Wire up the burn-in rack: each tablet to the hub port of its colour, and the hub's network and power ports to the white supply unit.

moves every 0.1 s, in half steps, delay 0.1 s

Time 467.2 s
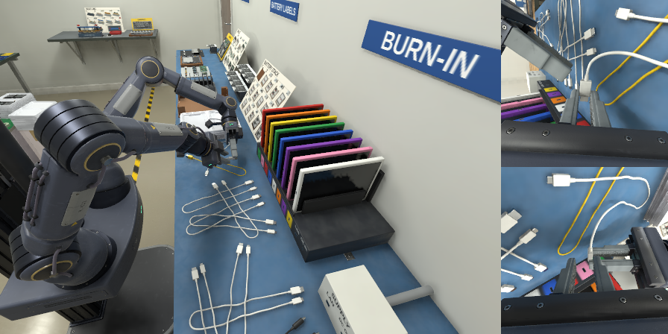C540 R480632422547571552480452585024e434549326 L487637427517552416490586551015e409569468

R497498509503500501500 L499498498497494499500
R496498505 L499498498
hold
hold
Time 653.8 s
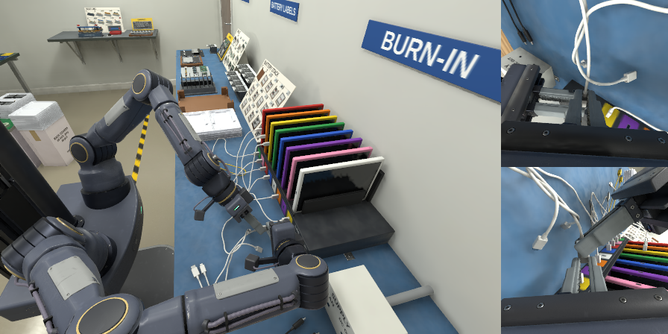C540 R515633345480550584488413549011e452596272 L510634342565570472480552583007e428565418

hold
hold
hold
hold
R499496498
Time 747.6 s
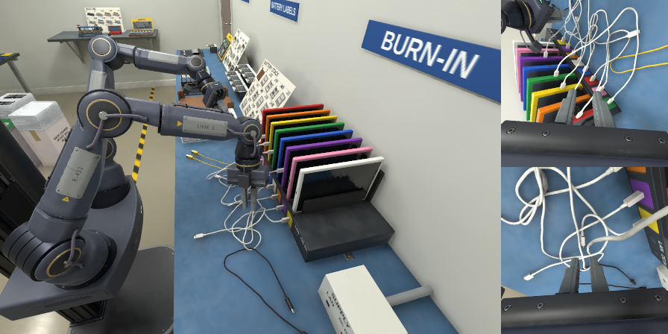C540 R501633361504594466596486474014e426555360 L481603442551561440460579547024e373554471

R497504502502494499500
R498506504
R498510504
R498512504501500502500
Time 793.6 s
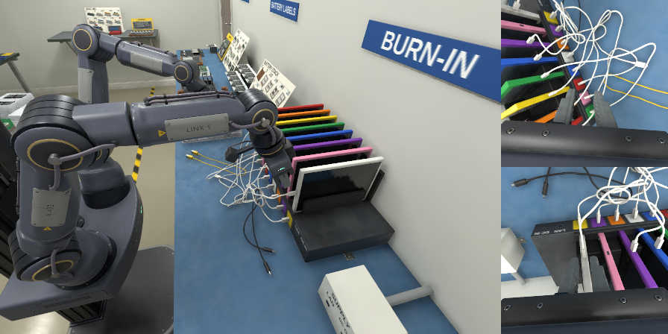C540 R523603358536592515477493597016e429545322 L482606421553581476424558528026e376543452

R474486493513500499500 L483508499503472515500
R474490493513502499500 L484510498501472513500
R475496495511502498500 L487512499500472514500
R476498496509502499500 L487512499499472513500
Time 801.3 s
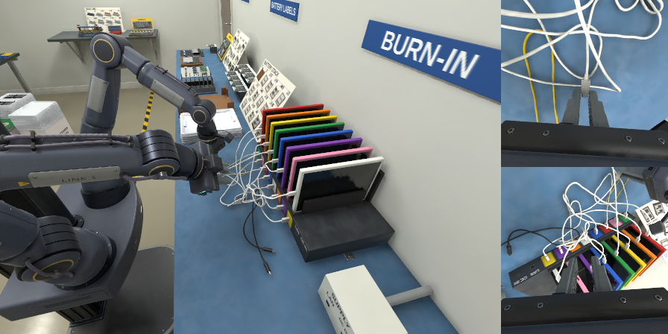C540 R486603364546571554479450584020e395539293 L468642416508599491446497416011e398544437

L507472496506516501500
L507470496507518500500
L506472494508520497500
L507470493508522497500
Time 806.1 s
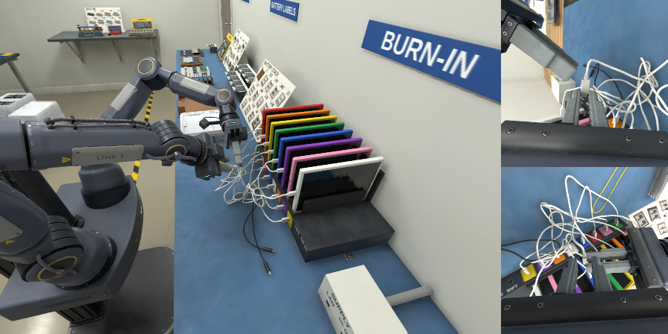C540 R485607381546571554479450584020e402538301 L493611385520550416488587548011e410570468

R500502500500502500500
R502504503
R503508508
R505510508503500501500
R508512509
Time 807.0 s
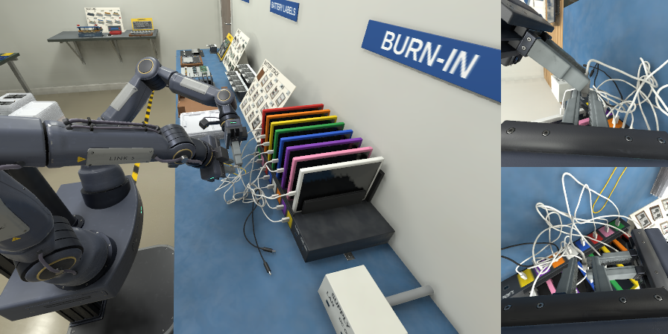C540 R488611384546571554480449584020e407538305 L493611385520550416488587548011e410570468

R502504503
hold
hold
R497500499500500500493
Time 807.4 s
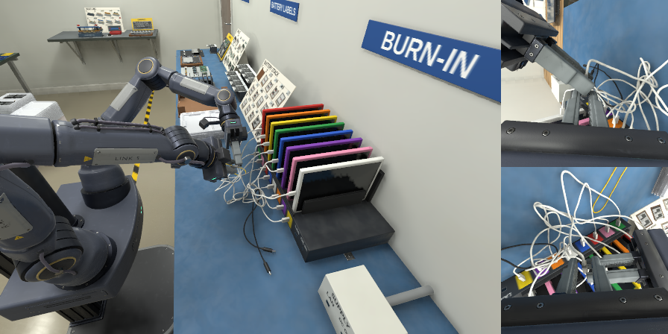C540 R489613385546570554480449584020e408538306 L493611385520550416488587548011e410570468

hold
hold
hold
hold
R499498498500500500495
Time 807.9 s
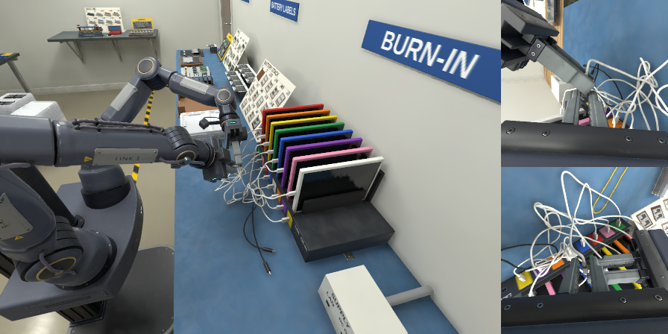C540 R488613385546571554480449584013e408538306 L493611385520550416488587548011e410570468

hold
R499498498500500500497
hold
hold
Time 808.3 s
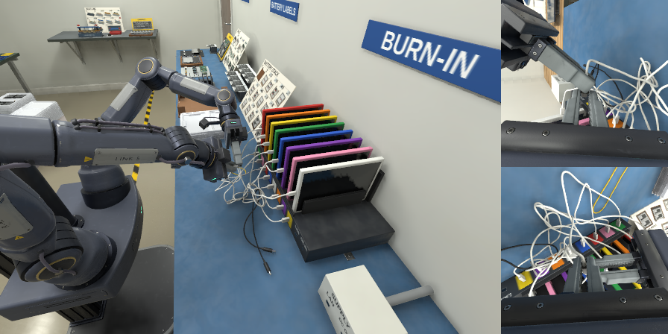C540 R489613385546571554480449584006e408538306 L493611385521550416488587548011e410570468

hold
hold
L497498499500502500514
L497498499500502500512
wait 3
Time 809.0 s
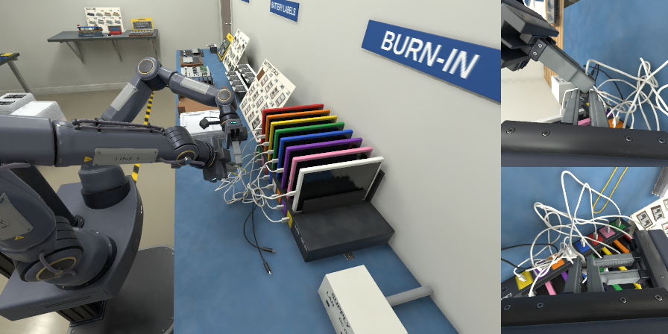C540 R489613385546571554480449584006e408538306 L493611385520550416488587548024e411570468

hold
L499496506
L498488516
L496482527
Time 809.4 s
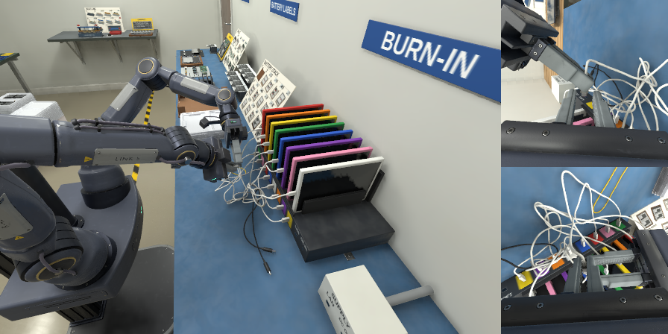C540 R489613385546571554480449584006e408538306 L493611386520550416488587548023e411570468

L494478535
R501496497499500498500 L497478543503494501500
R506492494496500498500 L496476550504488500500
R519484481489500498500 L497478554506480501500
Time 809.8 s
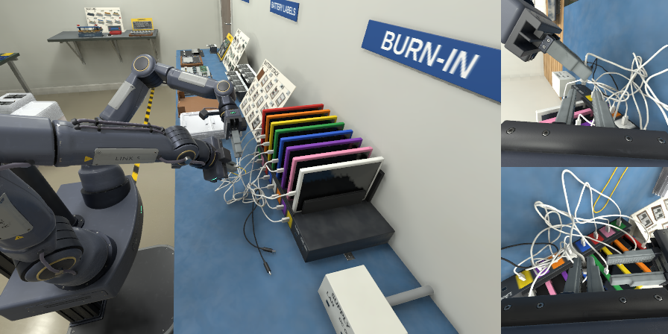C540 R489613385546571553479450584006e408538306 L492606394522551417487586549023e407568469

R536476467480500494500 L497478559509474503500
R550472459474500493500 L500480559510468505500
R558472453470502493500 L499480558510466505500
R563484457469502492500 L498484549510470505500
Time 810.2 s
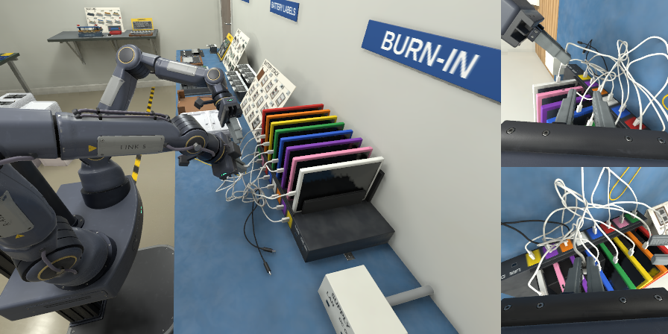C540 R498608378549576542478464591006e409538308 L492602407537557426474582550023e396560469

R572496463469500492500 L499486539508474505500
R574510471471500492500e540510555 L499492524505482504500
R571516478474502493500 L500498512
R562522489477502494500 L499496503
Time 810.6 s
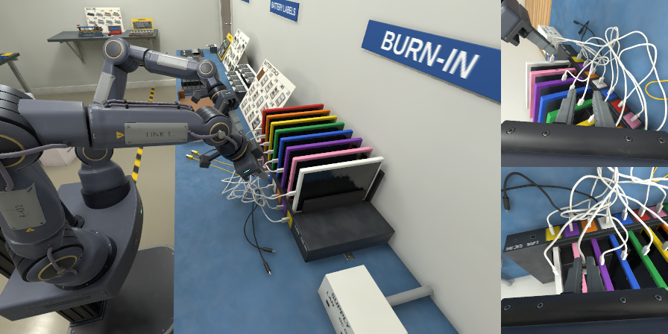C540 R515609370553582522477489597006e418540320 L493600415547561436463579549023e388554466

R548528500482500495500
R535530506488500496500
R523530506493500497500
R514522503496500498500
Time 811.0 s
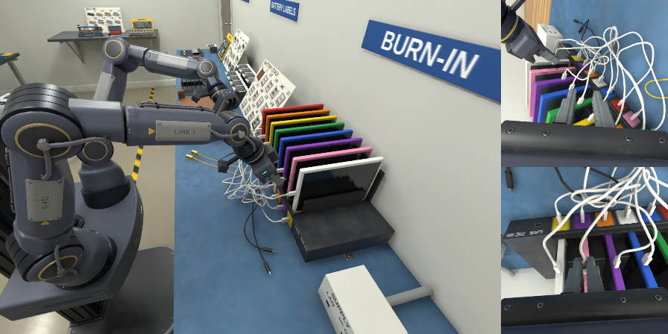C540 R523614371555582514477499597006e423543327 L493600415546561436463579549023e388554466

R504510500
hold
R497498499
hold
hold
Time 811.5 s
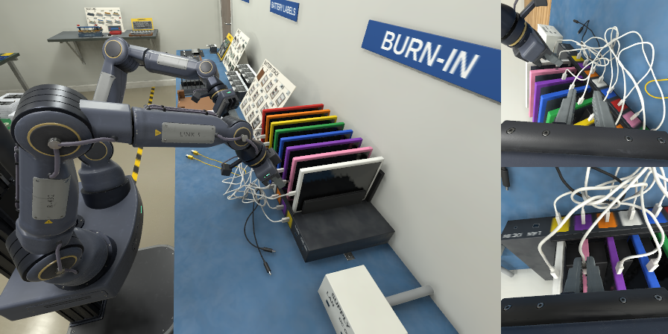C540 R524617371556582513477500597006e425544329 L492600415546561436463579549023e388554466

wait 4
R500500500
R501500502
R501498502
R501498502
R502498499
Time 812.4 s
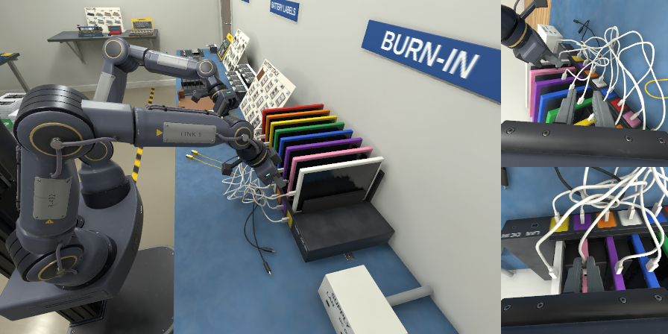C540 R525617372556582513477500597006e426544329 L493600415546561436463579549023e388554466

R502498499
R502498499
hold
R502500499
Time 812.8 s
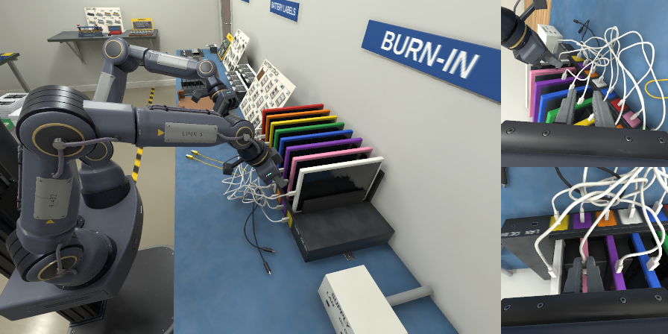C540 R525617372556582513477500597006e426545329 L492600415546561436463579549023e388554466

R504500500
R506498501
R506498501
R507498500
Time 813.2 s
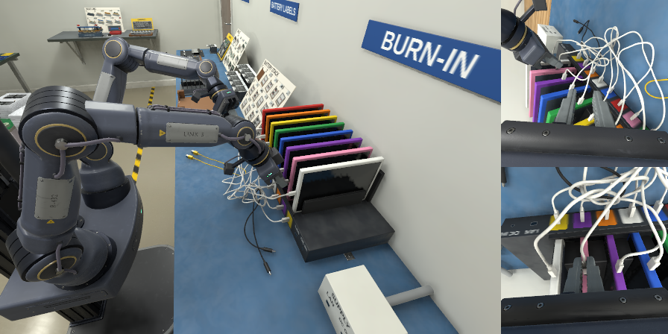C540 R526617372556582513477500597006e427545330 L492600415546561436463579549023e388554466

R510498501
R510498501
R510498501
R513498501
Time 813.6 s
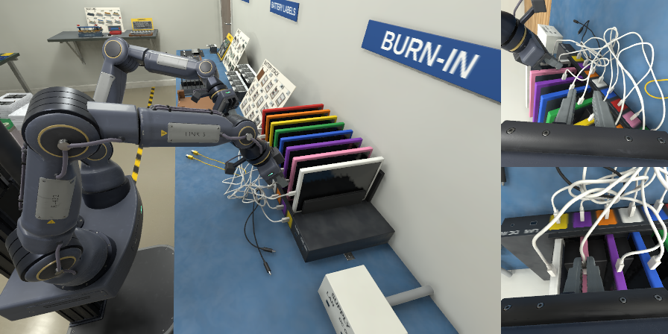C540 R526617372555582513477500597006e427546330 L492600415546561436463579549023e388554466

R514498500
R513498501
hold
L500500500
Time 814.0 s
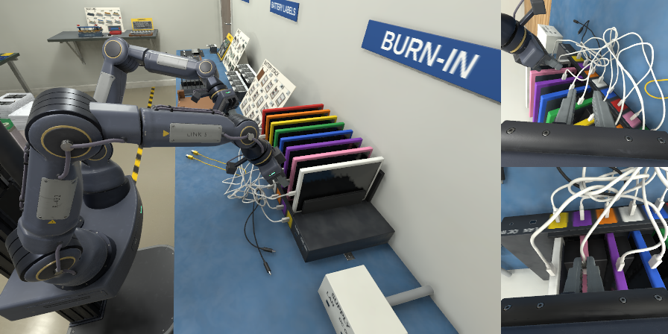C540 R527617372555583513477500597006e428546330 L492600415546561436463579549023e389554466

hold
hold
R507500500
R503500501
R497500499
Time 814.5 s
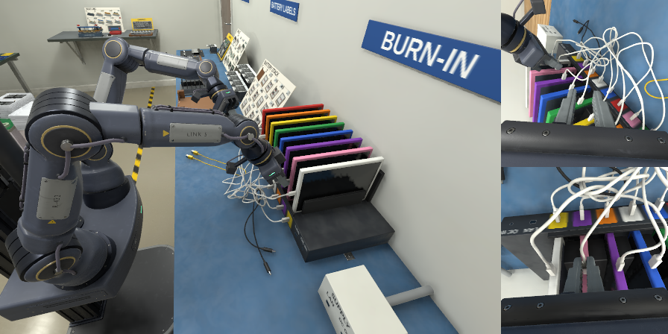C540 R527617372555582513477500597006e428546330 L492600415546561436463579549023e389554466

R494500499
hold
hold
hold
hold
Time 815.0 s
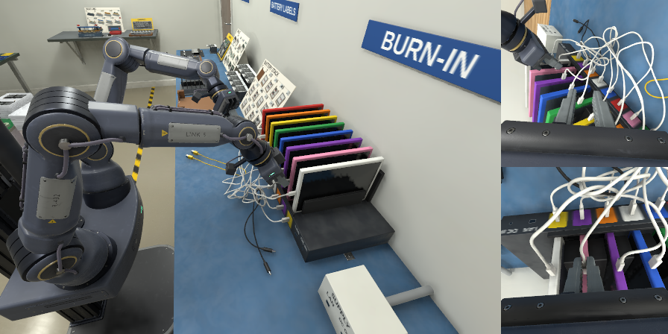C540 R527617372556582513477500597006e427545330 L493600415546561436463579549023e388554466

hold
R496498498501500502514
R497498499501500502510
hold
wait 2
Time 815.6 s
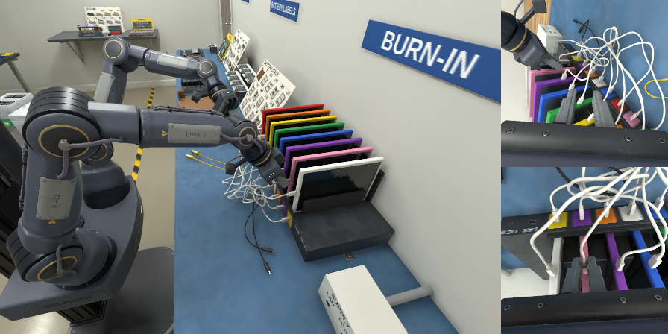C540 R527617372556582514477499597017e427546330 L492600415546561436463579549023e388554466

hold
R496496498
R491486497
R482472495
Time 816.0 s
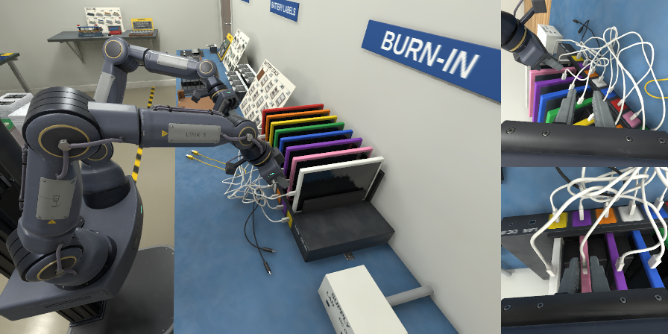C540 R527617372556582514477499597016e427545330 L493600415546561436463579549023e388554466

R474462493
R467460486500502500504
R461460468499508506500
R460466449497514509500
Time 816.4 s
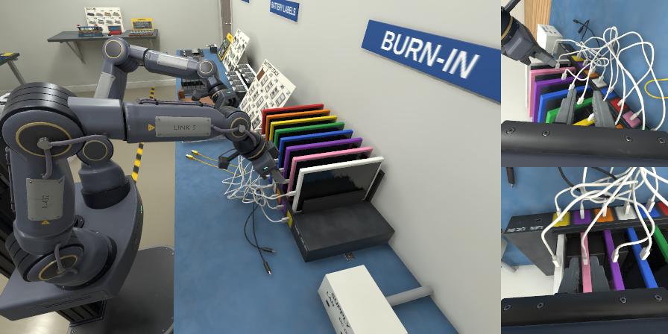C540 R522610370556582513477499597016e422542326 L493600415546561436463579549023e388554466

R463474438498518511500
R467486433499520513500
R467504431501522513500
R470522431503520512500
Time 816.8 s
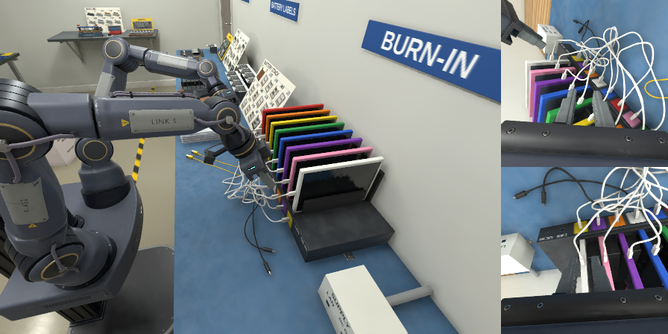C540 R514604358550586506490500599020e416539320 L492600415546561436463579549023e388554466

R473540432505520511500
R477550439505518508503
R484554449505516508500
R489554464504514507500
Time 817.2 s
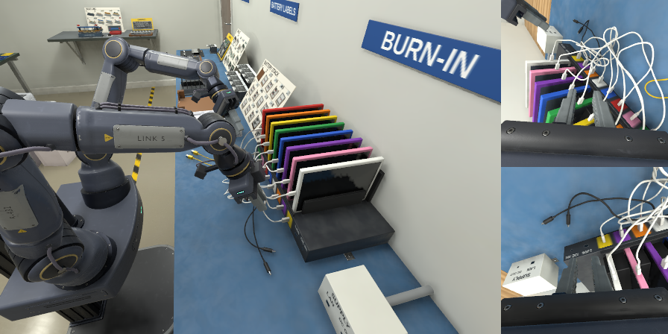C540 R509612344544590502504496600020e413539315 L493600415546561436463579549023e388554466

R496556479502514506500
R500556493498512504496
R505560497495510503500
R506562498495510503500
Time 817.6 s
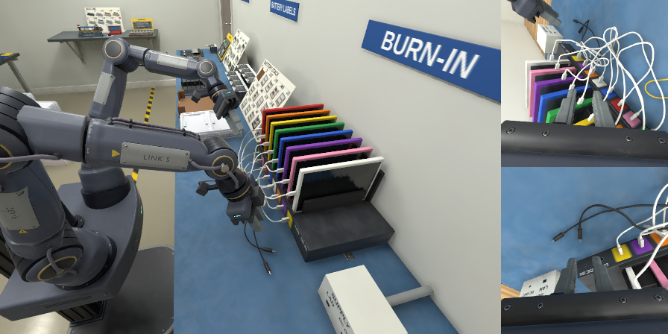C540 R508624339540592499515495599023e416540317 L493600415546562436463579549023e388554466

R507560500498508504506
R506554501497506502500
R504540500497506502500
R502522499
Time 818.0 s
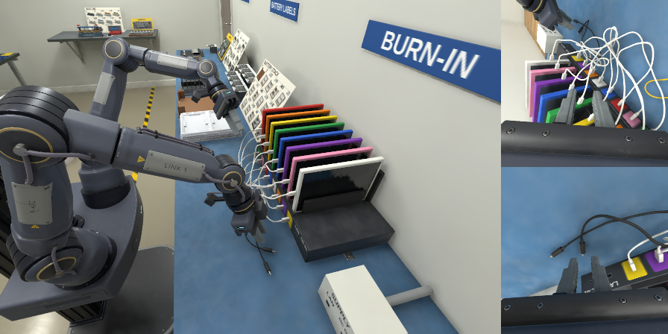C540 R510638339537593493521499598019e423543324 L493600415546562436463579549023e388554466

R501510497
hold
R497498499
hold
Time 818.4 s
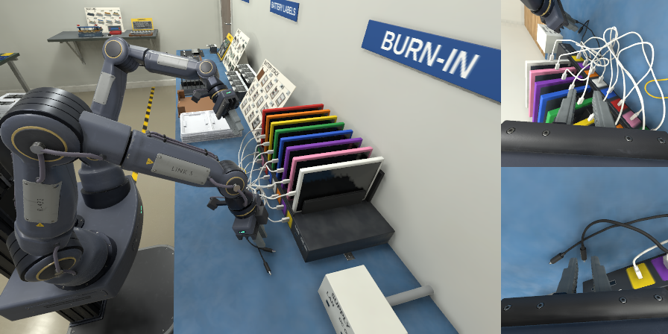C540 R510641339536593492523499597019e425544325 L493600415546562436463579549023e388554466

hold
hold
R503514498
R508528495497502499500
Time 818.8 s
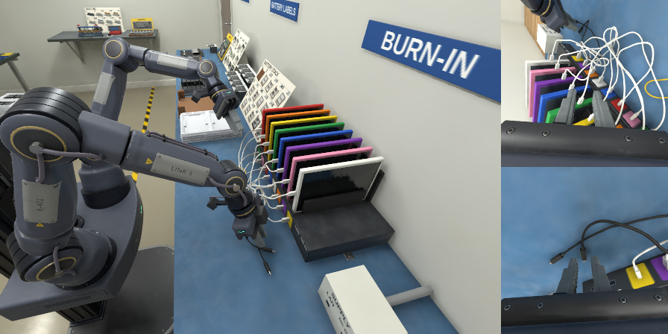C540 R510641339537593492522499597019e425544325 L493600415546561436463579549023e388554466

R512534492
R510532494
R507522496
R503514498
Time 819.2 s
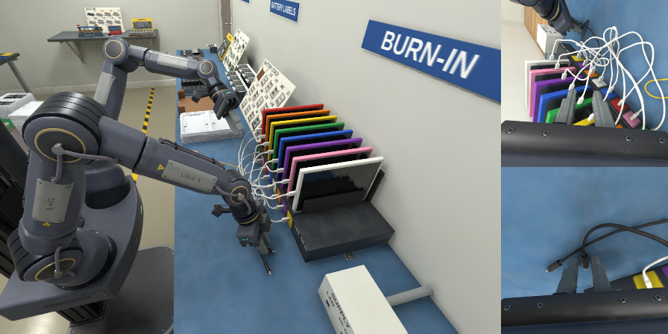C540 R513648338536593491523501597019e430547328 L493600415546561436463579549023e388554466

R502506499
R501504497
hold
hold
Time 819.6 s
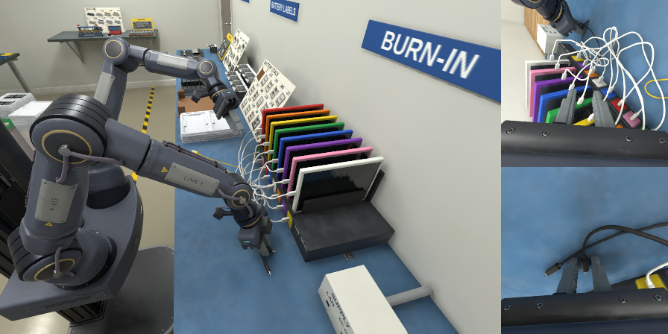C540 R513650338537593491523501597019e431548329 L493600415546561436463579549023e388554466

R498498501500500500492
hold
hold
R499500498
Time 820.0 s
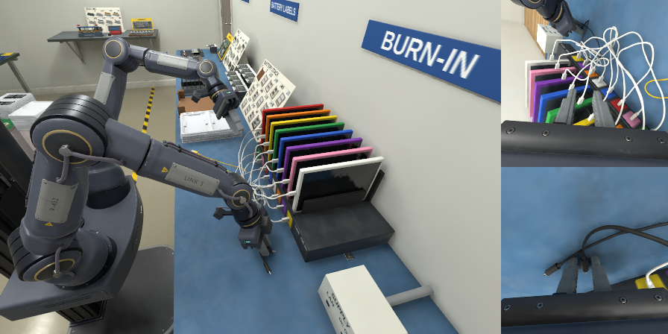C540 R513650338537593491523501597019e431548329 L493600415546561436463579549023e388554466

hold
R499498498500500500496
R497498499
R497498499502500499496
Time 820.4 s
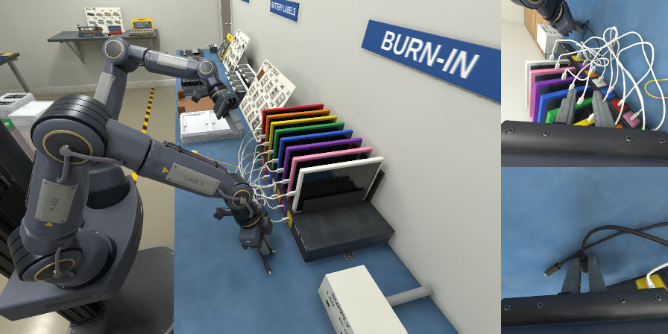C540 R514650338536593491523501597010e431548329 L493600415546561436463579549023e388554466

hold
R499498498500500500500
hold
hold
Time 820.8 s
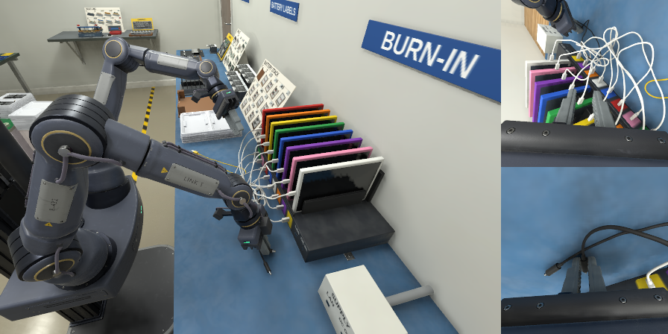C540 R513650338537593491523500597010e431548328 L493600415546561436463579549023e388554466

hold
R502492499500496500500
R503486498500492500500
R504482495500490500500
R507480493502486499500
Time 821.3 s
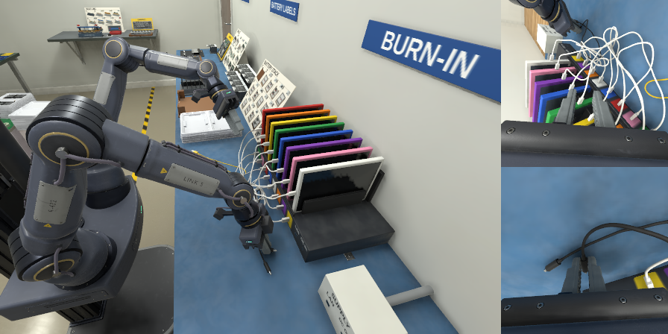C540 R514648337537593492520501598010e431547327 L493600415546561436463579549023e388554466

R514482489502480499500
R521486484500474500500
R529488482500470500500
R531490482500468500500
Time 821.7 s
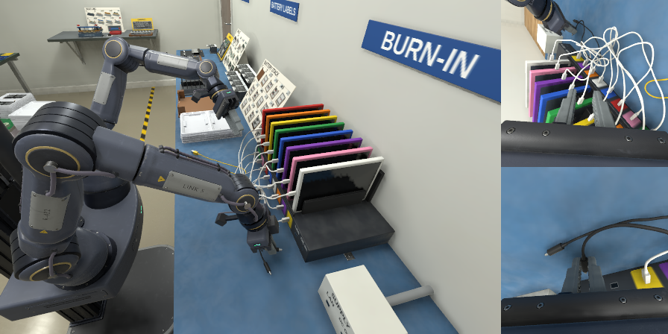C540 R518645335538593499503500600010e432547321 L493600415546561436463579549023e388554466

R532492487500472500500
R529496493500478500500
R528500499502482499500
R527500502502486499500
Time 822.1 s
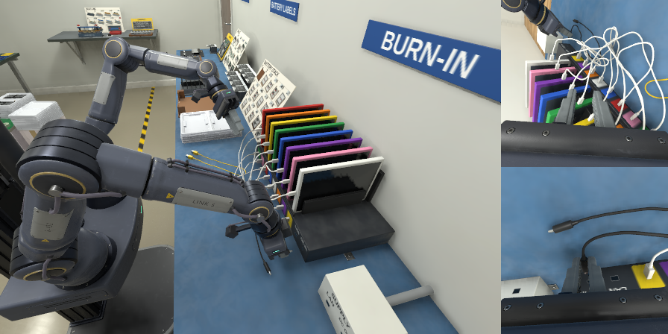C540 R525644333537593506484500599010e436551314 L493600415546561436463579549023e388554466

R523500502500490500500
R516500502499494498500
R507498500499496498500
R500498500500498500500
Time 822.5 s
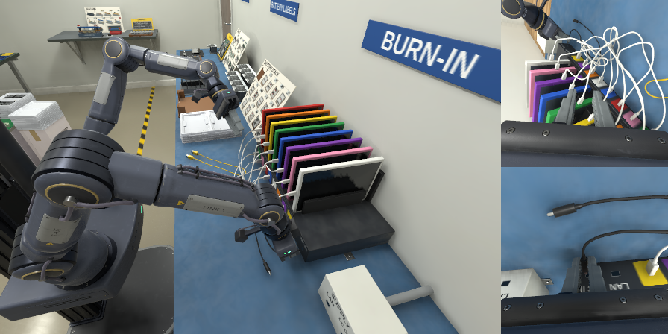C540 R530644333537593508477500597010e440554312 L493600415546562436463579549023e388554466

hold
hold
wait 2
R502500503
R505502504
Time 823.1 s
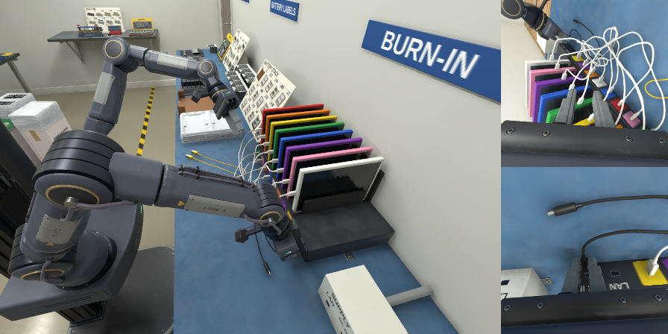C540 R530644333537593509477500597010e440554312 L493600415546562436463579549023e388554466

R505500504
hold
R501496502
R501498502
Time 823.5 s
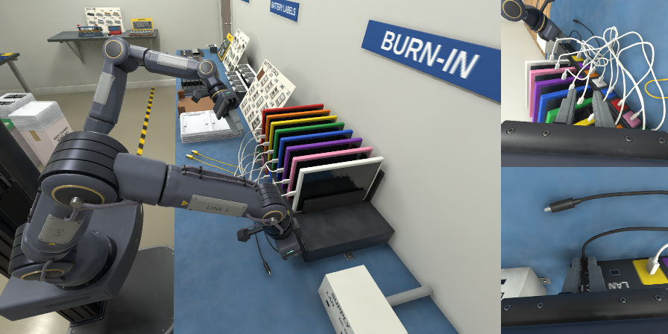C540 R531645334536593509477500597010e441555313 L493600415546562436463579549023e388554466

R503498501
hold
R500498500
R503500501
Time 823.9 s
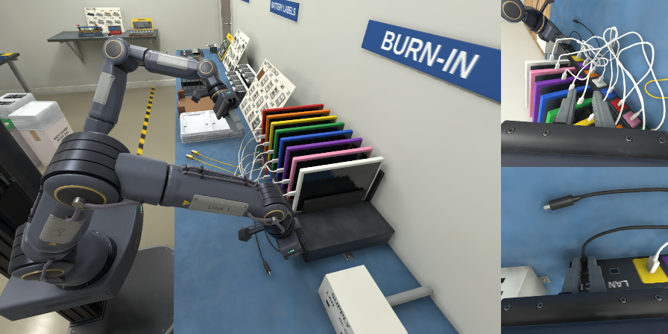C540 R532645334536593509477500597010e441555313 L493600415546562436463579549023e388554466

R504500502
R506500501
R506500501
R507500503
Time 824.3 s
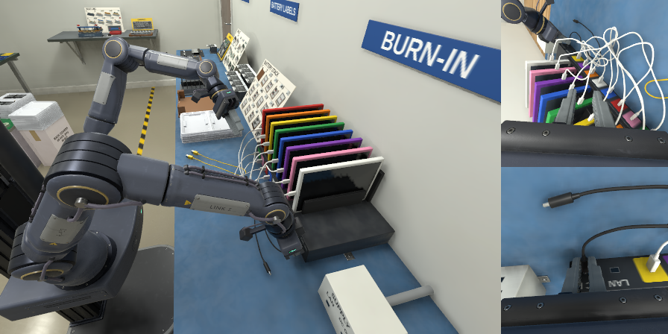C540 R532645334536593509477500597010e442556314 L492600415546561436463579549023e388554466

R507500503
R509500503
R509500503
R512500504
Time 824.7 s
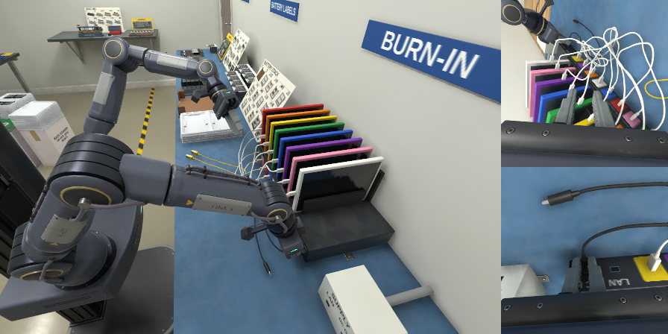C540 R533645334536593508477500597010e443556314 L492600415546561436463579549023e388554466

R515500505
R512500504
R509500503
hold
hold
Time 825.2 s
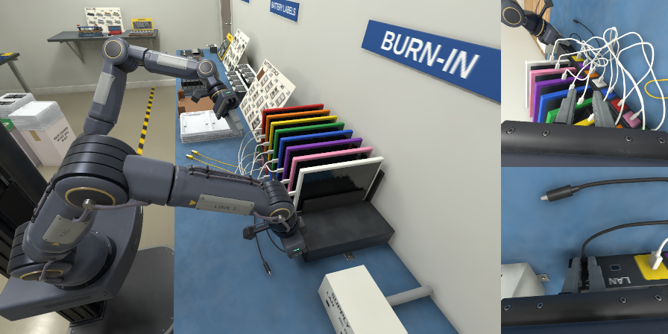C540 R534645335535593508477500597010e444557314 L492600415546561436463579549023e389554466

R505500504
R502500503
R497500502
R494500502
hold
